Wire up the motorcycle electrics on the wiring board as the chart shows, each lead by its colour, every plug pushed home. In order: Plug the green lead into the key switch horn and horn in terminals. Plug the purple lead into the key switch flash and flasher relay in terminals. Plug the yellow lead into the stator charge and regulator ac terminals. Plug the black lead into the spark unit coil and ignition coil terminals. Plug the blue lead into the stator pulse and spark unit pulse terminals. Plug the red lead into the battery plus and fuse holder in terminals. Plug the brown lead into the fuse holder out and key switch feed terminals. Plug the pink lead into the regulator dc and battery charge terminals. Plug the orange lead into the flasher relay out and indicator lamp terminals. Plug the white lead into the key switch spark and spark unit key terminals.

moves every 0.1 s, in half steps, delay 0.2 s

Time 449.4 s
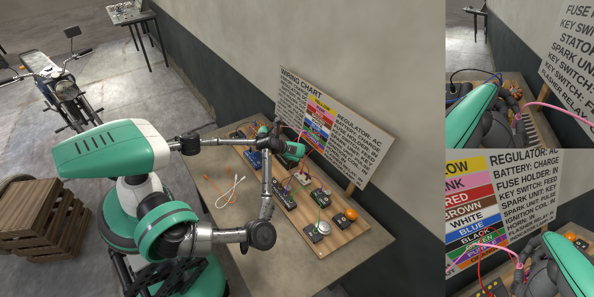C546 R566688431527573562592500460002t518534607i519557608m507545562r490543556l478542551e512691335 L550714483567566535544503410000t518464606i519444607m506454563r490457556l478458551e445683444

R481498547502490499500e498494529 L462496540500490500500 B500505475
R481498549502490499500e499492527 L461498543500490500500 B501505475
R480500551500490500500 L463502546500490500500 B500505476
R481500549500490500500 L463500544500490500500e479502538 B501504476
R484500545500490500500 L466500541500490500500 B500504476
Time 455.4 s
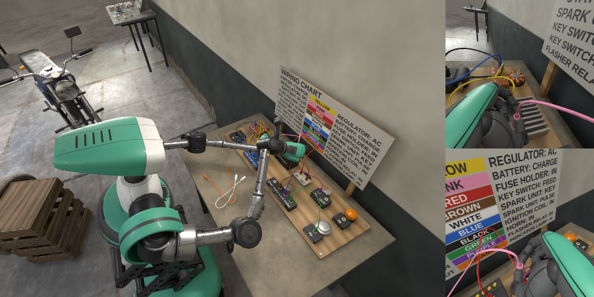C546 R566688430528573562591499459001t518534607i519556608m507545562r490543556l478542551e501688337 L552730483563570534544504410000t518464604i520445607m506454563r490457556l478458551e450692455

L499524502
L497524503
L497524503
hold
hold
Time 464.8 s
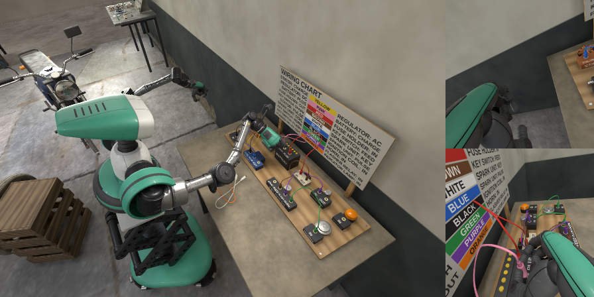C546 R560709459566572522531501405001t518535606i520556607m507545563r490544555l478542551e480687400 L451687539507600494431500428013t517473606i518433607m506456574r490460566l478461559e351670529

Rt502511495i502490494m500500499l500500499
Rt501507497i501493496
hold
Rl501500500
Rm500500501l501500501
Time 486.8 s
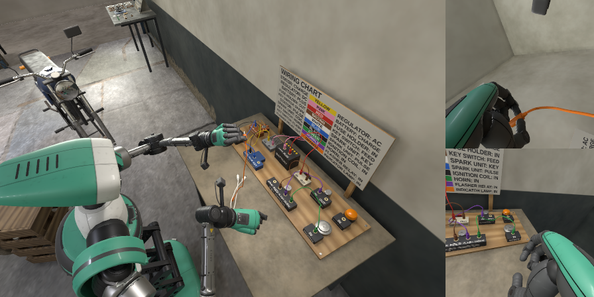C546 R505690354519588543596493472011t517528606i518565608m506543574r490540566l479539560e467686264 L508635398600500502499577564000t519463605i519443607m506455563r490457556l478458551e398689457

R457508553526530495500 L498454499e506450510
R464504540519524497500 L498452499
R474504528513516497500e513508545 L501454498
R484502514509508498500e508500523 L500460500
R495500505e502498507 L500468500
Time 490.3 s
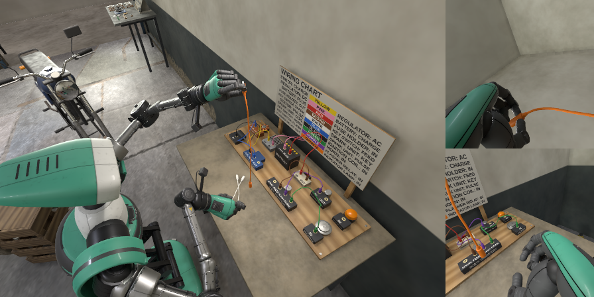C546 R495693372538573557583500444011t517528606i518565608m506543574r490540566l479539560e473693284 L508588399600500502499577564000t519463605i519443607m506455563r490457556l478458551e400646457

R503502505
R500500500500500500500
hold
hold
hold
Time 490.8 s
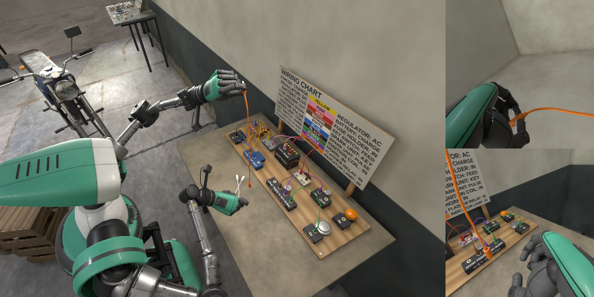C546 R497694375538573556583500444011t517528606i518565608m506543574r490540566l479539560e474694287 L508588399600500502499577564000t519463605i519443607m506455563r490457556l478458551e400646457

hold
hold
hold
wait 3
Lt500486493i504517486
hold
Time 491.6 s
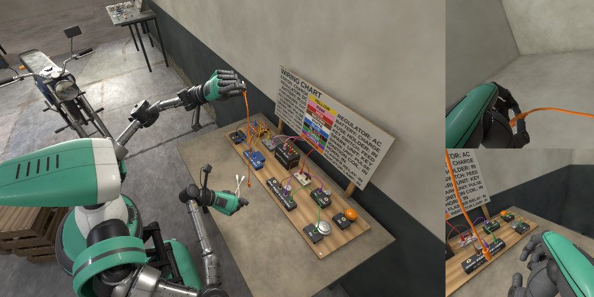C546 R497694375538573556583500444011t517528606i518565608m506543574r490540566l479539560e474694287 L508588399600500502499577564000t519463605i519443607m506455563r490457556l478458551e400646457

R503498503
R515496514
R528494528
R539496541e510490532
R541496548e509488536
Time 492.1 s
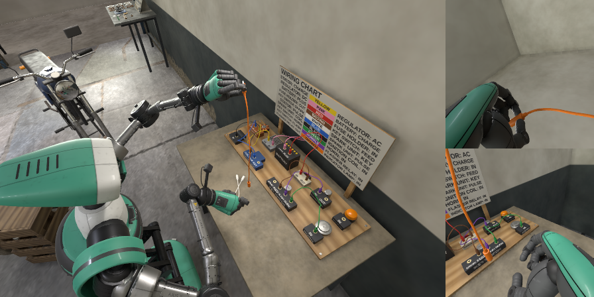C546 R498694376538573556583500444011t517528606i518565608m506543574r490540566l479539560e474694288 L508588399600500502499577564000t518464605i519443607m506455563r490457556l478458551e400646457

R536496545
R527496538
R519498528
R514498518
R506500508
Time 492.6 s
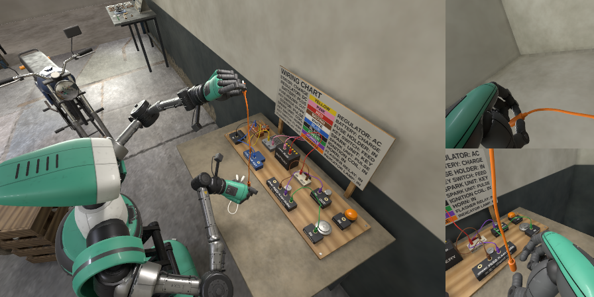C546 R508693388538573556583500444011t517528606i518565608m506543574r490540566l479539560e476691298 L508588399600500502499577564000t518464605i519443607m506455563r490457556l478458551e400646457

R501500502
hold
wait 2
R501498498t500505500i500495500
R503498497
Ri500495500
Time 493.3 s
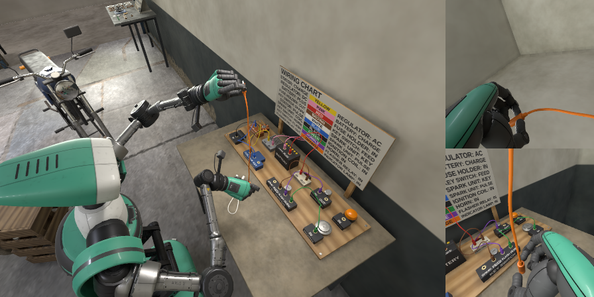C546 R509693390538573556583500444011t517528606i518565608m506543574r490540566l479539560e476691299 L508588399600500502499577564000t518464605i519443607m506455563r490457556l478458551e400646457

Rt500502500i501495500
Ri501495500
Rt500502500i501495500
R499498498t501505497i501495497m500500499r500500499l500500499
Rt502512493i502489492m500500497r500500497l500500497
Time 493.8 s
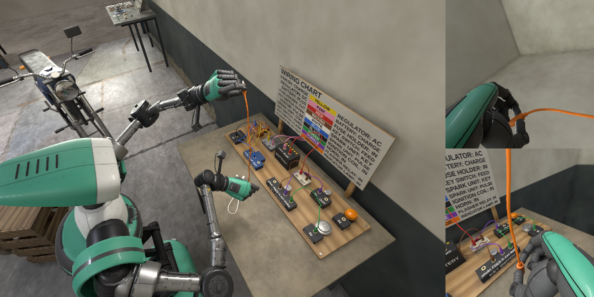C546 R510693389538573556583500444003t517533607i519558608m506543574r490540566l479539560e476691298 L508588399600500502499577564000t518464605i519443607m506455563r490457556l478458551e400646457

Rt502517489i503484488l501500497
Rm500500497r500500497
Rt502517491i504484490m500500497r500500497l501501497
Rt501511495i502488493m500500497
Rt501507498i502492496m500500497r500500497l500500498
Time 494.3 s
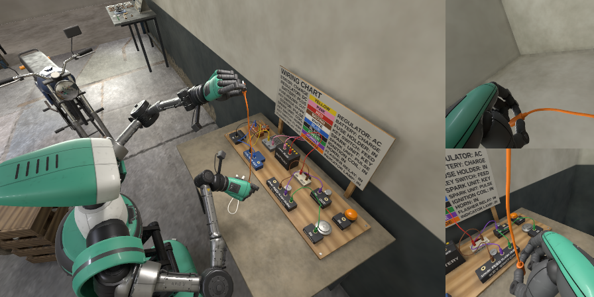C546 R509693389538573556583500444000t518536605i519556607m507544570r490540563l479539557e476691298 L508588399600500502499577564000t518464605i519443607m506455563r490457556l478458551e400646457

Rm500500497r500500497l500500498
Rt500504499i500495498m500500499r500500499l500500499
Rt500500499i499499499m500500502r500500502l500500501
Rt500500499i499500499r500500502
Rt500499499i500501499
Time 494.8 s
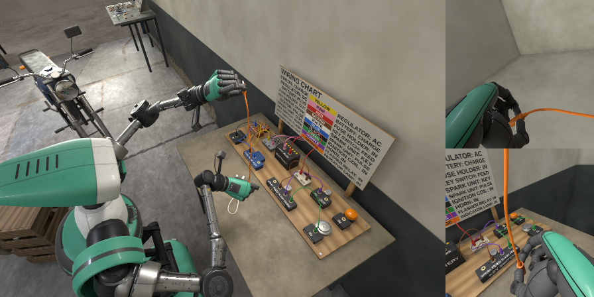C546 R509693389538573556583500444000t518535606i520557608m507544566r490540559l479540553e476691298 L508588399600500502499577564000t518464605i519443607m506455563r490457556l478458551e400646457

Rt500498500i500501499
Rt500497501i499502499
Rt500493502i499508500m500500502r500500502l500500502
Rt500494501i499507500m500499503r500500503l500500503
Rt500498500i499504500m500499503r499501503
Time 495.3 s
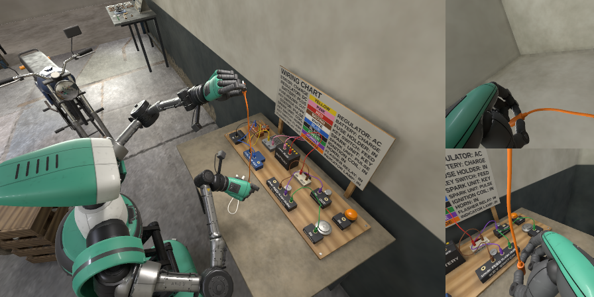C546 R509693389538573556583500444004t517532606i518559607m507544569r491540561l479540555e476691298 L508588399600500502499577564000t518464605i519443607m506455563r490457556l478458551e400646457

Rm500500503r500500502l500500502
Rr500500502
Rm500501502l500500501
hold
Rl501500501
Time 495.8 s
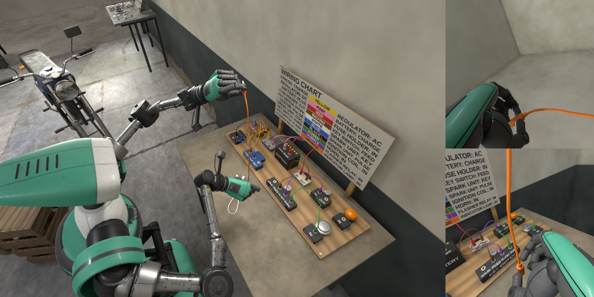C546 R509693389538573556583500444011t517528606i517566607m507543573r490540565l478540558e476691298 L508588399600500502499577564000t518464605i519443607m506455563r490457556l478458551e400646457

hold
Lt501486494
hold
R499498502
R498498501
R495496503
hold
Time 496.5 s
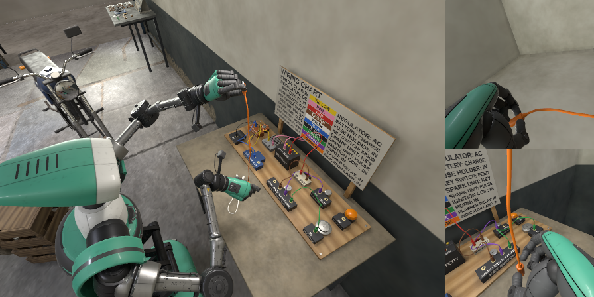C546 R509693389538573556583500444012t517528606i517566607m507544574r490540566l479540559e476691298 L508588399600500502499577564000t518464606i519443607m506455563r490457556l478458551e400646457

hold
hold
R498498499t500505500i500495500
hold
Ri501495500
R498500499i501495500
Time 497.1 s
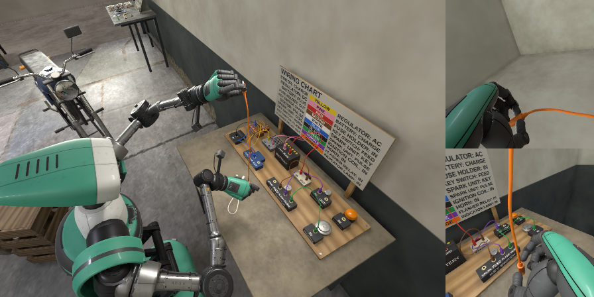C546 R509692389538573556583500444006t517532606i518562608m507544574r490540566l479540559e476691299 L509588399600500502499577564000t518464606i519443607m506455563r490457556l478458551e400646457

Rt500501500i501495500
Rt500502500i500495500
Rt500501498i500498498
R500500500t501509494i501492494m500500497r500500498l500500498
Rt502516491i503486490r500500497
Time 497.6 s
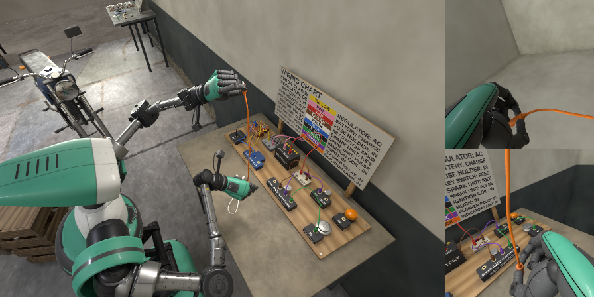C546 R509692389538573556583500444002t517533607i518557608m507544574r490540566l479540559e476691299 L508588399600500502499577564000t518464606i519443607m506455563r490457556l478458551e400646457

Rt502517491i503484490m500500497l500500497
Rt502518490i504483489m500500497r500500497
Ri503482489m500500497r500500497l501501498
Rm500500497r500500497l501501498
Ri504482488m500500497r500500497l500501498
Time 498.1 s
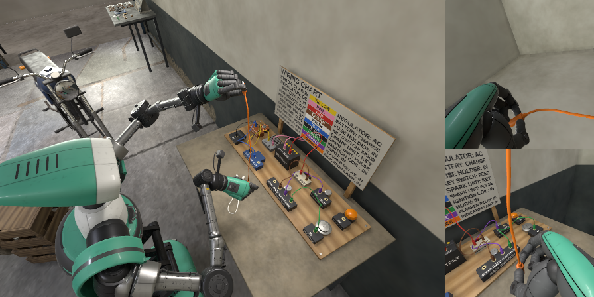C546 R509692389538573556583500444001t517534606i519557608m507544569r490540561l479540556e476691299 L508588399600500502499577564000t518464606i519443607m506455563r490457556l478458551e400646457

hold
Rm500500497r500501497l500500498
hold
Rm500500497l500501498
Rm500501498r499501499
R501496498499500498500 L498504501498500501500
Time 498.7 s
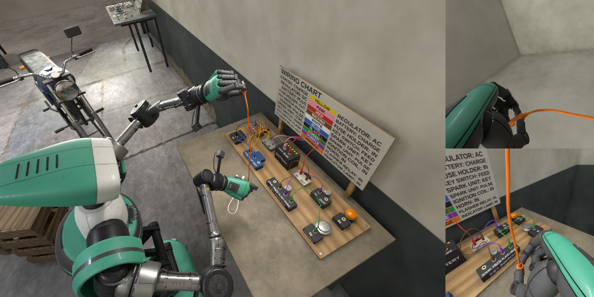C546 R509692389538573556583500444001t517534606i518557608m507544564r491541557l479541552e476691299 L508588399600500502499577564000t518464606i519443607m506455563r490457556l478458551e400646457

R501488498498498493500 L496512507493502504500
R503476495495498488500r500502499 L492524514486504507500
R504464493493498481500 L489536524478506511500
R506454491488498476500e510470494 L485548531470508513500
R508448488486498469500e510464492 L479558538464510517500
